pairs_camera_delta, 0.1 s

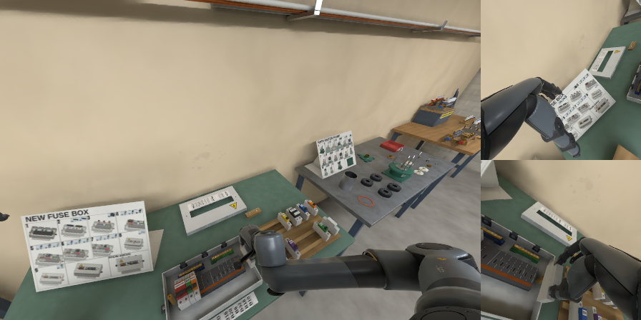R 28 331 601, 0 83 56, -32 -53 78, 26, tips 15 15 124, 26 69 125, 6 45 64, -13 42 57. L -545 158 307, 0 83 56, -1 56 -83, 96, tips 17 13 122, 29 -106 123, 6 -107 125, -18 -107 121. Base. Head -14 34. Camera 1605, 0 -83 -56

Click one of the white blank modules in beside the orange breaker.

R: position x=-45 y=+17 z=-7 rotation rx=+0.0 ry=-0.1 rz=+0.0 grip=-15 thumb thumb_x=+5 thumb_y=+24 thumb_z=-4 index index_x=-2 index_y=-22 index_z=-7 middle middle_x=+0 middle_y=+0 middle_z=+0 ring ring_x=+0 ring_y=+1 ring_z=-1 | L: position x=+0 y=+0 z=+0 thumb thumb_x=+0 thumb_y=+0 thumb_z=+0 index index_x=+0 index_y=+0 index_z=+0 middle middle_x=+0 middle_y=+0 middle_z=+0 | base forward=+0 left=+0 turn_left=+0.0 | head pan=+0.0 tilt=-0.1
